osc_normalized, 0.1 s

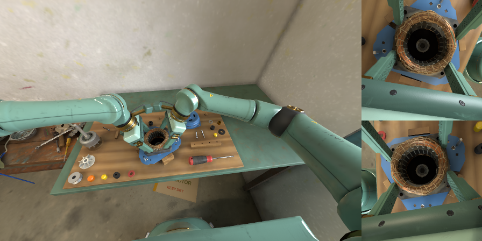R 457 29 92, -8 50 -86, 99 14 0, 91. L 448 97 90, 5 -34 -94, -99 -15 0, 90. Base. Camera 162 -8 523, 65 -7 -75, -11 -99 0

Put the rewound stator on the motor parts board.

[0.000, 0.000, 0.022, 0.000, 0.000, 0.000, -0.47, 0.000, -0.002, 0.021, 0.000, 0.000, 0.000, -0.46, 0.000, 0.000, 0.000]
